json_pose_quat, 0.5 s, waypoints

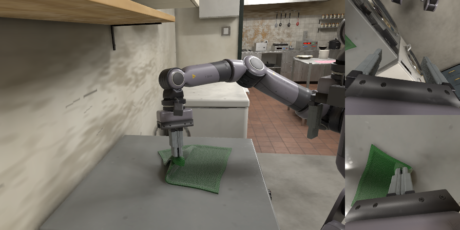R 553 -418 110, 9 17 -98, 95 -30 3, 4. L 398 -69 220, 0 0 -100, 0 100 0, 94. Camera 932 122 434, -54 -79 -31, -82 58 -4
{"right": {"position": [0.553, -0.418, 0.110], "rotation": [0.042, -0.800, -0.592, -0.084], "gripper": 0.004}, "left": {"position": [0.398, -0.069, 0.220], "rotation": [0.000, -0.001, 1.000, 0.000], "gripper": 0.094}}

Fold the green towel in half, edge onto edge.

{"right": {"position": [0.526, -0.377, 0.077], "rotation": [0.084, -0.676, -0.728, -0.078]}}
